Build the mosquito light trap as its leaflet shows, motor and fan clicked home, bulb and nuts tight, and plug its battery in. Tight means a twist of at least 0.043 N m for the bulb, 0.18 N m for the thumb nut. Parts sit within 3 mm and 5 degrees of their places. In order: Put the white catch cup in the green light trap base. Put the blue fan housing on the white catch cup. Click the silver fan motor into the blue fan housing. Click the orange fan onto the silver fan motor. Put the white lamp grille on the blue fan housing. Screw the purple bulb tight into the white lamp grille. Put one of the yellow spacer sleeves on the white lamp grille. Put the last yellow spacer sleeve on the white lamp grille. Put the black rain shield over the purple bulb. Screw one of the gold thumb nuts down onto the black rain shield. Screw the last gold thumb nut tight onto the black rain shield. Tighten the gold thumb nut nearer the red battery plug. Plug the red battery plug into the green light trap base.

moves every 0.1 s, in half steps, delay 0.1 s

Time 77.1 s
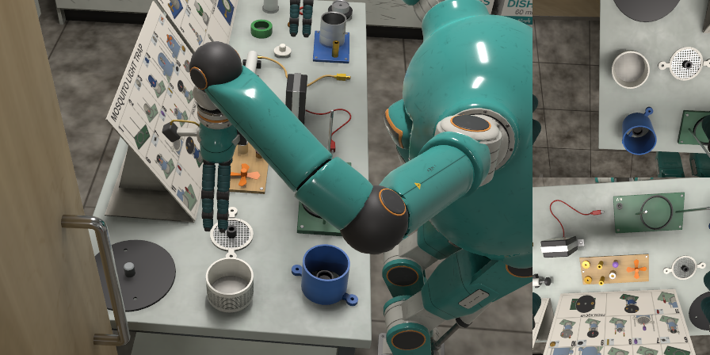C544 R517680556500600500491500400126t500425646i512574647m488574647e531657621 L482707463500600500509500600126t500575645i512426647m488426647e535682423

hold
B496503500
B485509500
B471516501
B460522501
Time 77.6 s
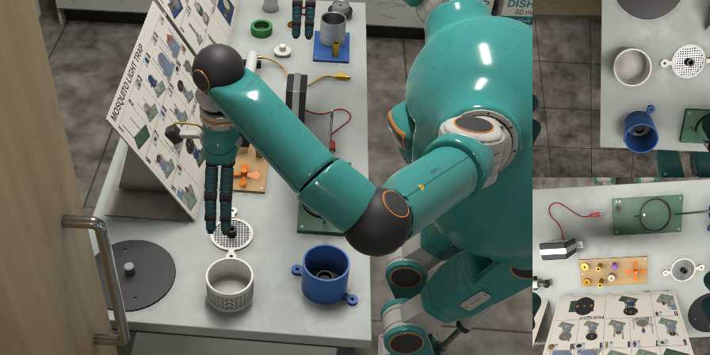C544 R519681554501600500491500400126t500425646i512574647m488574647e533657619 L484707461500600500509500600126t500575645i512426647m488426647e537682421

B455525502
B458524501
B467519501
B481511500
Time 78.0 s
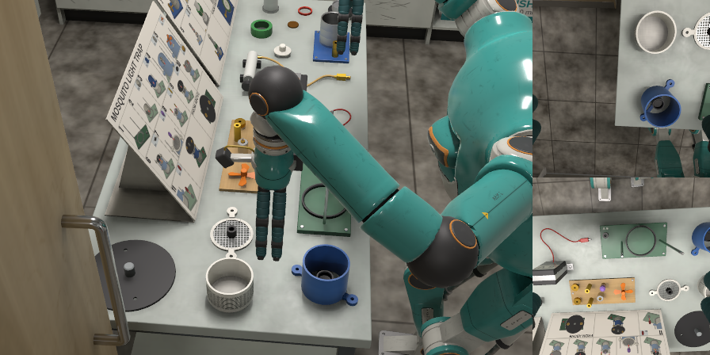C544 R538680541500600500491500400126t500425646i512574647m488574647e549657607 L504706447499600500509500600126t500575645i512426647m488426647e555682409

hold
hold
hold
hold
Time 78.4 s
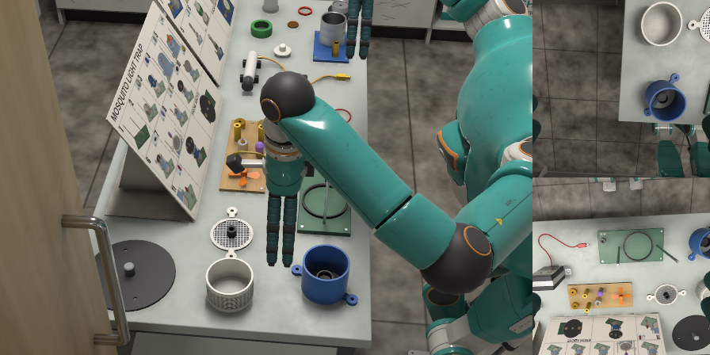C544 R540680540500600500491500400126t500425646i512574647m488574647e554657604 L505707446500600500509500600126t500575645i512426647m488426647e559682406

hold
hold
hold
hold
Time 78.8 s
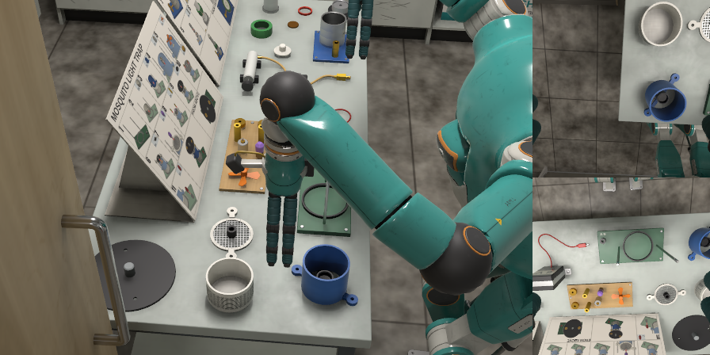C544 R540680539500600500491500400126t500425646i512574647m488574647e554657604 L506707446500600500509500600126t500575645i512426647m488426647e559682406

hold
hold
R484520506500502500500t500507500i500493500m500493500e506498513 L490518509t500492500i500508500m500508500
R467540514500504500500t500512500i500488500m500488500e513496526 L478540523t500490501i500504501m500504501e491500508
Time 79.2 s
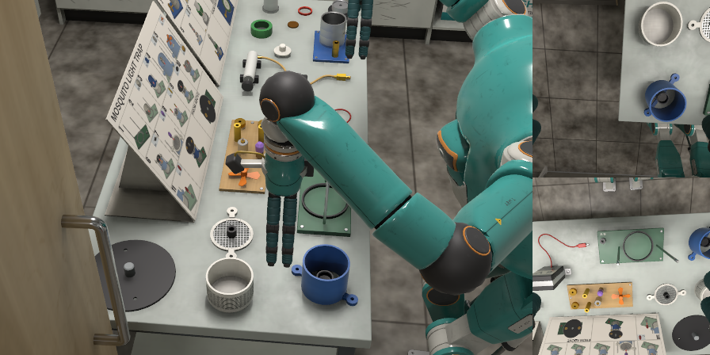C544 R540680539500600500491500400126t500425646i512574647m488574647e554657604 L505707446500600500508500600126t500575645i512426647m488426647e559682406

R452558524499506501500t500511500i500489500m500489500e515496535 L468562534t500489503i500508502m500508502
R442570531497506500500t500509499i500490499m500490499e511506539 L463572539t500498499i500504499m500504499
R439578534497508500500t500507500i500489500m500489500 L458582540t500500499i500503499m500503499
R439584534499508501500t500506500i500489500m500489500 L453582540i500501499m500501499
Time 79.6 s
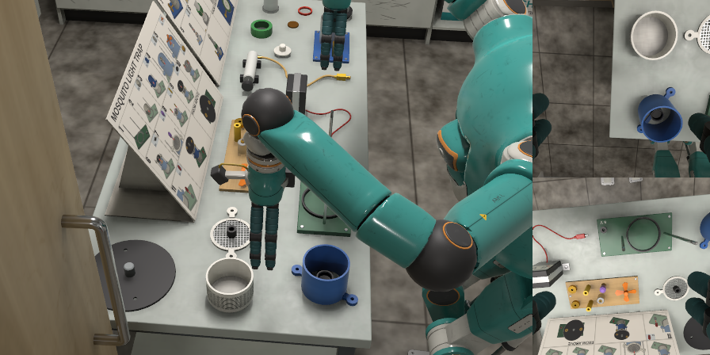C544 R529694545500600499486499401103t500439646i512559647m488559647e556657610 L498721453500600500509500600113t500565647i512435648m488435648e555683409

R439582536499508501500t500506500i500488500m500488500 L454580541t500499499i500502499m500502499
R441582539499508501500t500507500i500489500m500489500 L457582544t500498500i500502500m500502500
R441582537499508501500t500507500i500489500m500489500 L458586543t500488502i500510502m500510502
R439580534499508501500t500508500i500488500m500488500e488540516 L457590539t500499500i500501500m500501500
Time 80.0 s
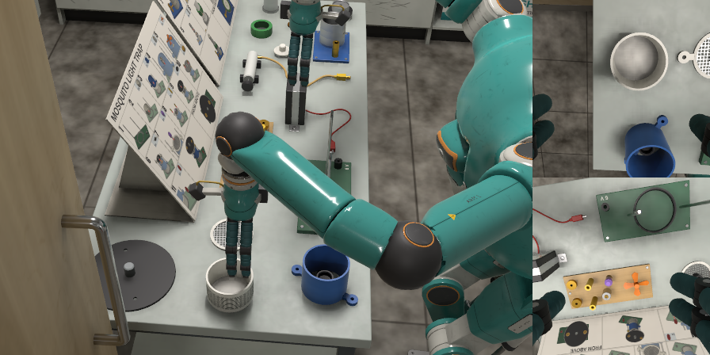C544 R518709552500600498481498402085t500445646i512547647m488547647e553667617 L490736461500600500509500600110t500565646i512437647m488437647e547691415

R436580531499508501500t500508500i500488500m500488500e487538509 L466586531t500495501i500505501m500505501
R435582529499508501500t500509500i500488500m500488500 L479576524t500505499i500497499m500497499
R439584531499510501500t500509500i500488500m500488500 L489560515t500503499
R443582535499510501500t500509500i500495500m500495500 L494542505
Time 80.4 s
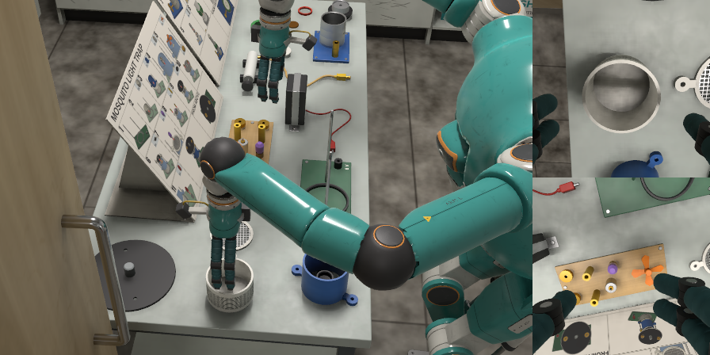C544 R502730559500600497475497403059t500456646i512532647m488532647e550677619 L482756469500600500509500600104t500561646i512440647m488440647e540699421

R446584535499510501500t500511500i500494500m500494500 L499522501
R449584527499510501500t500512500
R455582522499508501500t500505500i500498500m500498500
R462578521t500506498i500493498m500493498
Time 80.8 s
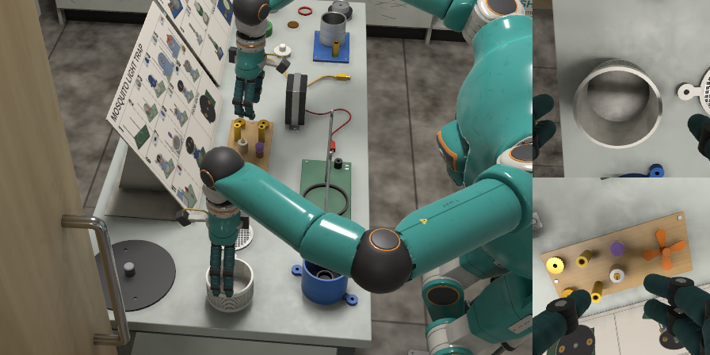C544 R491748566499600496467496406040t500469646i512525647m488525647e546687620 L482760469500600500509500600108t500563646i512438647m488438647e540702422

R477562513500502503500t500504500i500499500m500499500
R491546505t500506499i500496499m500496499
R499524501t500511497i500493498m500493498
Rt500501500i500502500m500502500
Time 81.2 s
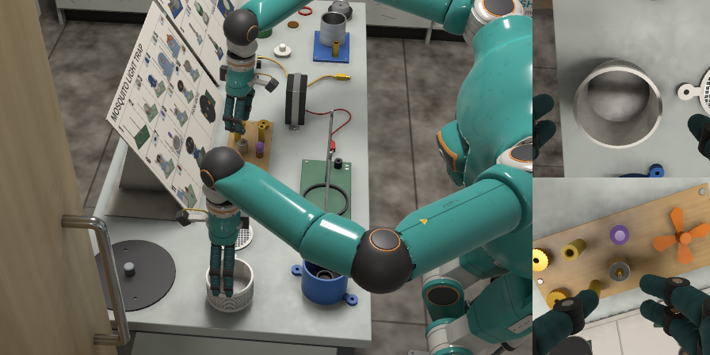C544 R486760568498600495466495406031t500474645i512522646m488522646e545695619 L482760469500600500509500600108t500563646i512438647m488438647e540702422

hold
Rt500496502
R500500500 L500502497
L502514496
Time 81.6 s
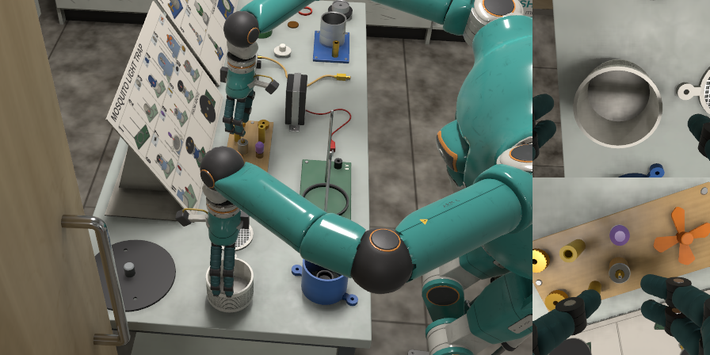C544 R486760568498600495466495406032t500475645i512524646m488524646e544696619 L482760469500600500509500600108t500563646i512438647m488438647e540702422

L502526496
L500536494
L500542494
L502540496
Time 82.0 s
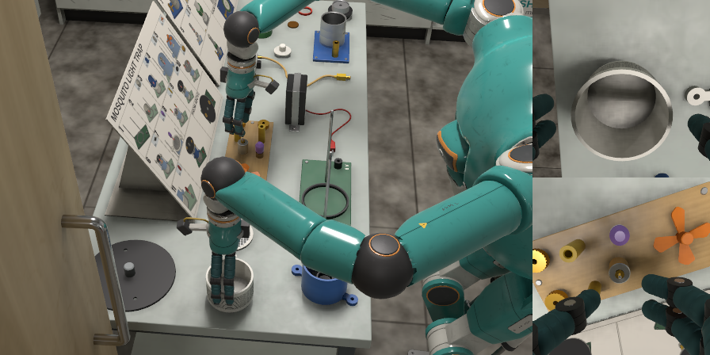C544 R486760568498600495466495406033t500474646i512524646m488524646e544696619 L482765468500600500509500600108t500563646i512438647m488438647e540704421

L500530500
L500518500
hold
hold
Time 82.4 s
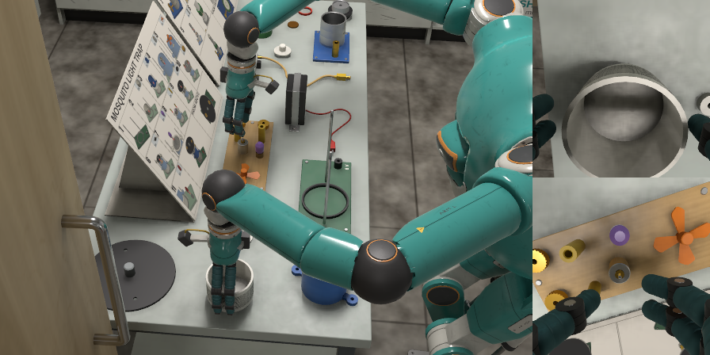C544 R486760568498600495466495406033t500474646i512524646m488524646e544696619 L482772468500600500509500600108t500563646i512438647m488438647e540707421

hold
Lt500490500i500508500m500508500
L499502501t500486500i500511500m500511500
L500502503500498500500i500511500m500511500
Li500511500m500511500
Lt500497500i500512500m500512500
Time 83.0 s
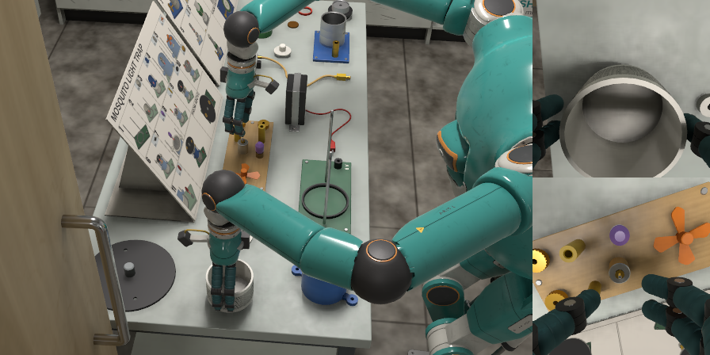C544 R486760568498600495466495406033t500474646i512524646m488524646e544696619 L482772468500600500508500600087t500552646i512448647m488448647e540707421

Lt500504500i500512500m500499500
Li500499500m500501500
Lt500496501i500499500m500502500
Lt500489501i500501500m500508500
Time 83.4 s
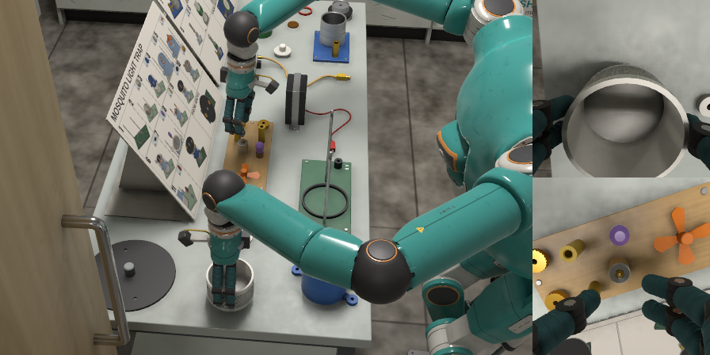C544 R486760568498600495466495406033t500474646i512524646m488524646e544696619 L482772468500600500508500600084t500555645i512456647m488452647e540707421

L499496499500502500500t500486500i500511499m500512499
L499476499500504500500i500512499m500513499e501482499
L500450500500508500500i500512499
L507418507500512500500
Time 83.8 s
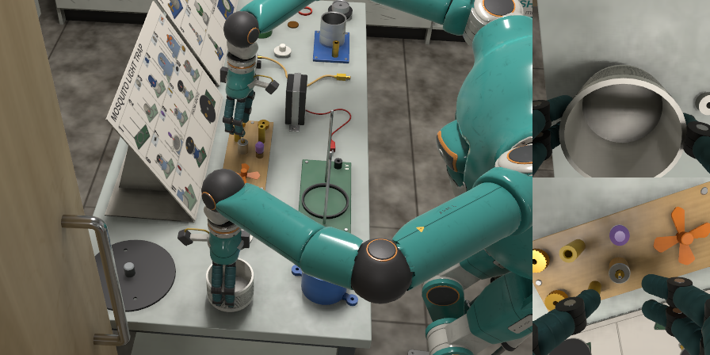C544 R486760568498600495466495406033t500474646i512524646m488524646e544696619 L482770468500600500509500600080t500551646i512455647m488453647e540706421

L513398515500516500500
L524392524500518500500
L532398533500520500500
L537408544499522499500
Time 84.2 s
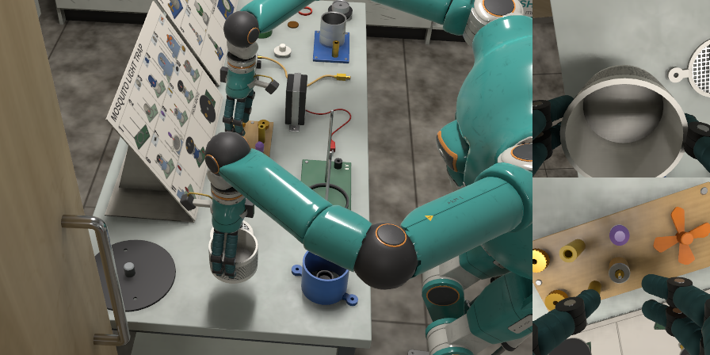C544 R486760568498600495466495406033t500474646i512524646m488524646e544696619 L485750471499600500520500598080t500552646i512456647m488454646e541697421

L544418555499526499500
L552432566500528500500
L560446573501526499500e490468528
L564450577500524497500
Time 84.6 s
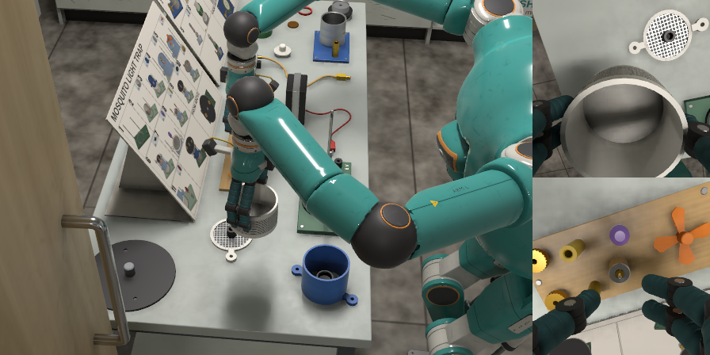C544 R486760568498600495466495406033t500474646i512524646m488524646e544696619 L494732482499600500538500593080t500552646i512456647m488454646e540690425

L564452580500522500500
L564458580500520500500e488460543
Re500498500 L564456580501520499500e492452548
L567456580501522499500
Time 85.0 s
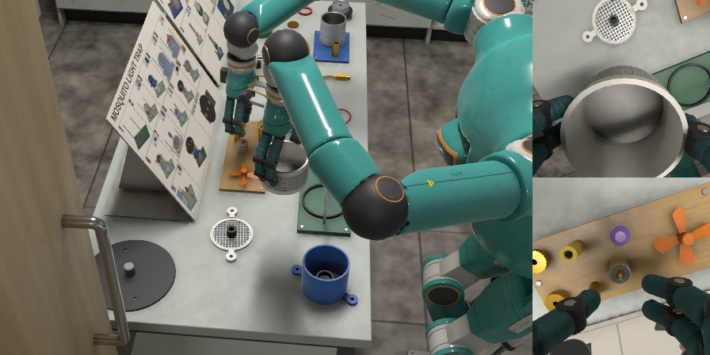C544 R487760568498600496466495406033t500474646i512524646m488524646e545695619 L508722499499600500553501585080t500552646i512456647m488454646e537683433

L571462579499524499500e493460555
L568464579500528500500e498452558
L563480576501528499500e495468558
L552518564501524499500
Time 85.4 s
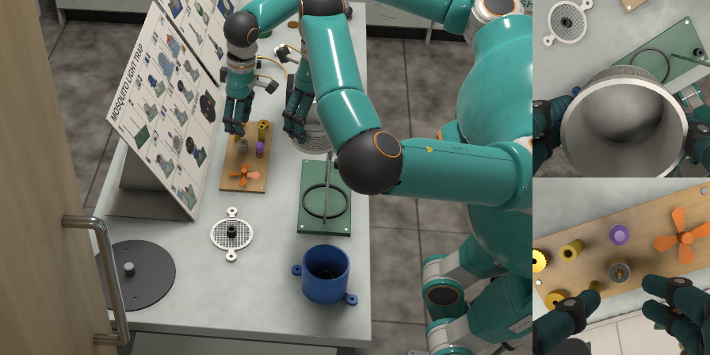C544 R486760568498600496466495406033t500474646i512524646m488524646e545695619 L523714516499600500567501574080t500552646i512456647m488454646e536673445

L537558547500516500500
L517590525500508500500
L503604506501504499500
L499606496
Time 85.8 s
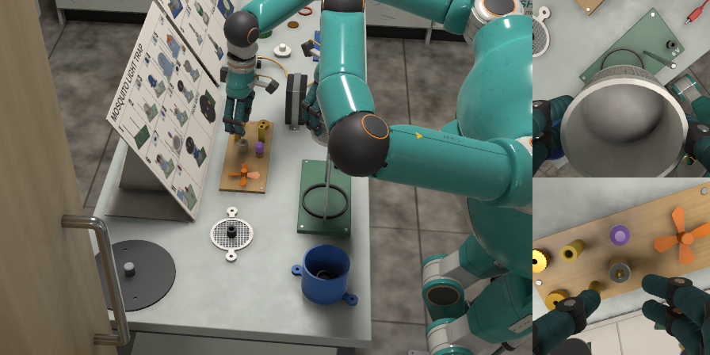C544 R486760568498600495466495406033t500474646i512524646m488524646e545695619 L531724527499600500576501564080t500552646i512456647m488454646e532676453

L500608494
L499610499
L497610500
L497594500
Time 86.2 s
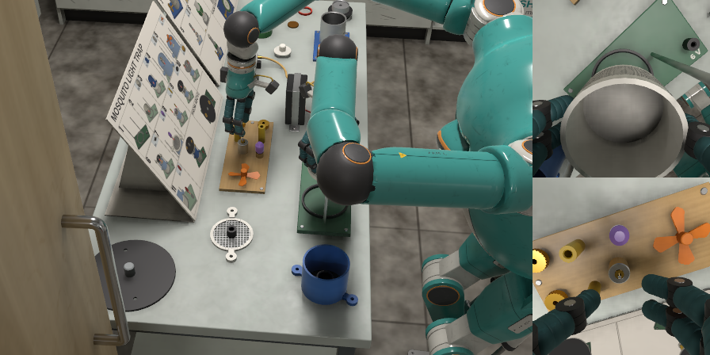C544 R486760568498600495466495406033t500474646i512524646m488524646e545695619 L531748526500600500577500564080t500552646i512456647m488454646e529689452

L499572499
L500542500
L500520500
L500508500
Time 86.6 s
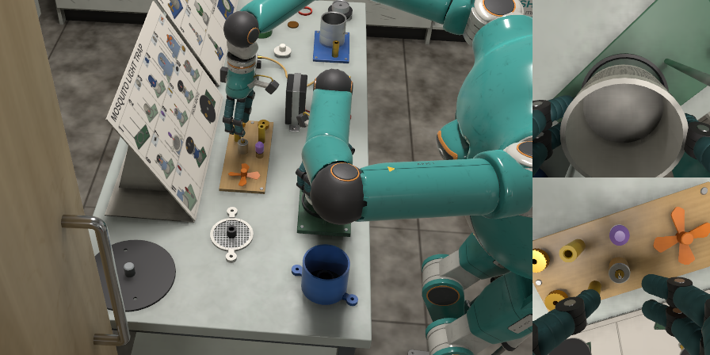C544 R486760568498600495466495406033t500474646i512524646m488524646e545695619 L530764526500600500577500564080t500552646i512456647m488454646e528698452

L501506499
hold
hold
hold
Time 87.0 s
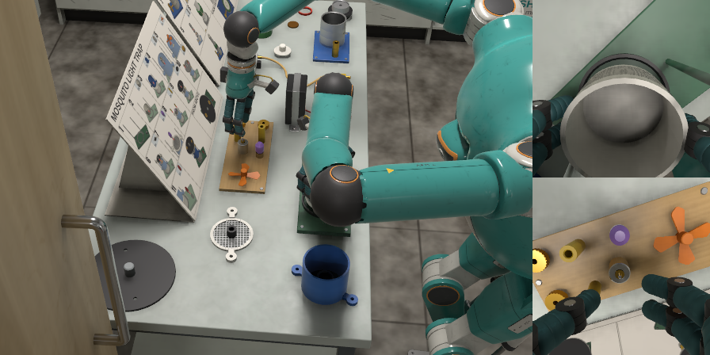C544 R486760568498600495466495406033t500474646i512524646m488524646e545695619 L531765526500600500577500564080t500552646i512456647m488454646e528699452

L499502501
L498506504
L498508504
L499508501
L499508501
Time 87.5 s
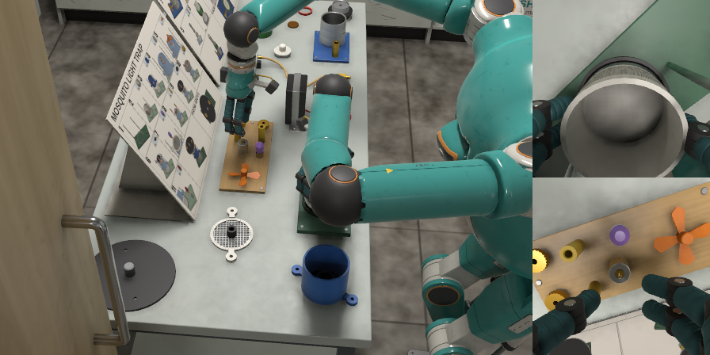C544 R486760568498600495466495406033t500474646i512524646m488524646e545695619 L530766527500600500577500564080t500552646i512456647m488454646e527700452

L500510500
L500512500
L500514500
hold
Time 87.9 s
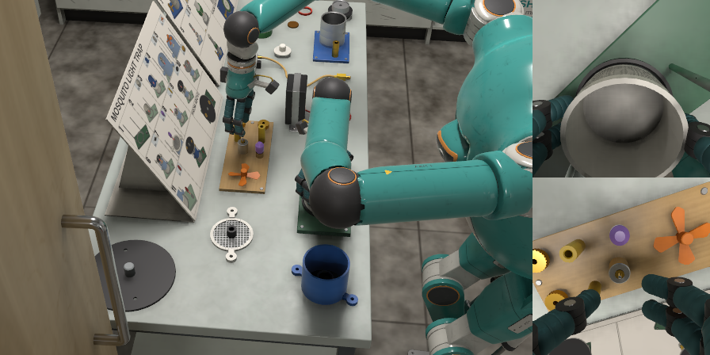C544 R486760568498600495466495406033t500474646i512524646m488524646e545695619 L530768527500600501577500564080t500552646i512456646m488454646e527701452

hold
L500502500
hold
Lt500491500i500507500m500508500
L500502500500498500500t500497500i500502500m500503500
Lt500501500i500499500m500499500
Lt500502500i500498500m500498500
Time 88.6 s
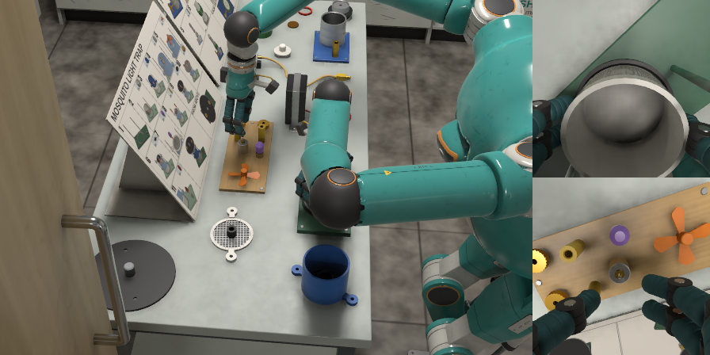C544 R487760568498600495466495406033t500474646i512524646m488524646e545695619 L530769527500600500576500564081t500553645i512456646m488454646e527702452

L501498499t500503500i500497500m500497500
L501476499t500504500i500496500m500496500
L501448499500502500500t500511500i500486500m500488500
L500424500t500506500
L500406497
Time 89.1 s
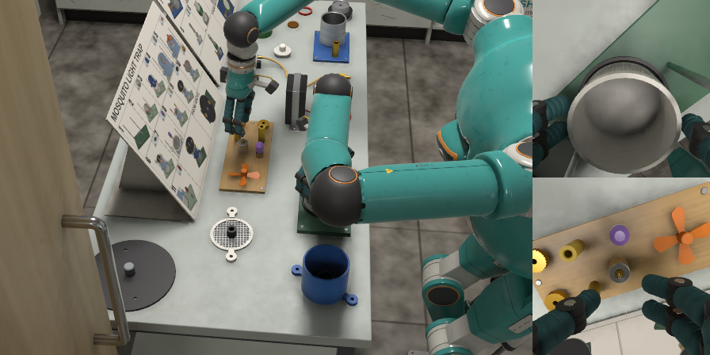C544 R486760568498600495466495406033t500474646i512524646m488524646e545695619 L530764526500600501577500564092t500558645i512450647m488448647e528699452

L499396496500494500500t500499500
L499396490499490499500e513438494
L496406466499486499500
L498424440500480500500
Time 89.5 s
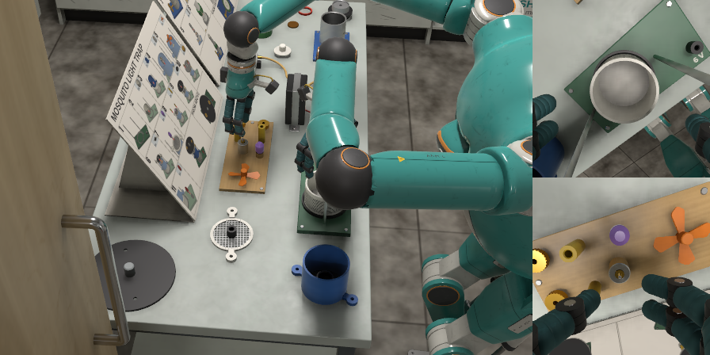C544 R486760568498600495466495406033t500474646i512524646m488524646e545695619 L530743525500600500574500567104t500561646i512440647m488440646e530687451

L497450430500472500500
L496470433499468499500
L495476429499466499500
L496476420500464500500
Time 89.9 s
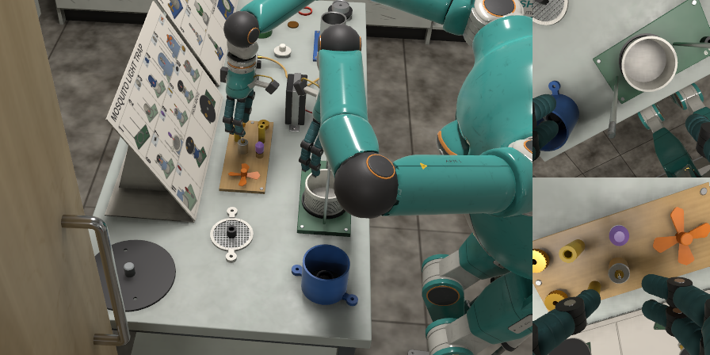C544 R487760568498600495466495406033t500474646i512524646m488524646e545695619 L530731512500600501560500580104t500561645i512440647m488440646e535681438

L495478411500464500500e549488423
L497484406499466499500e555490424
L496496415499466499500e555496429
L498508423499464499500
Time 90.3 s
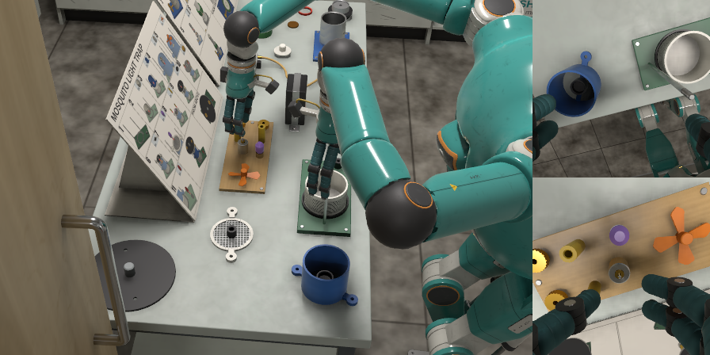C544 R486760568498600495466495406033t500474646i512524646m488524646e545695619 L529726493500600501537499593104t500561645i512440647m488440646e546679421

L498526432499464501500
L498544438499464501500
L497570449500464500500
L495588464500466500500
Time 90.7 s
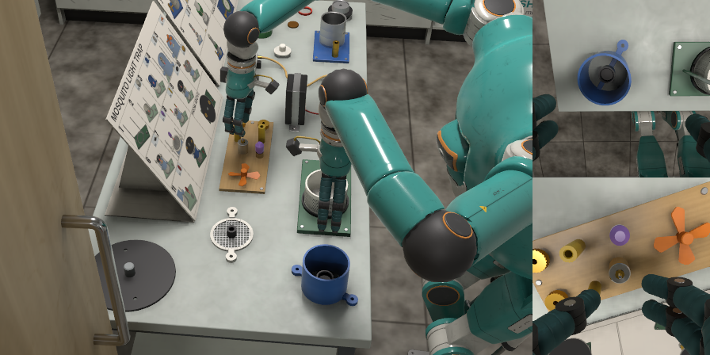C544 R486760568498600495466495406033t500474646i512524646m488524646e545695619 L528731478499600500511500599104t500561645i512440647m488440646e556681409

L494592478499470499500
L496582490500474500500
L499564496500480500500
L501546499499488501500
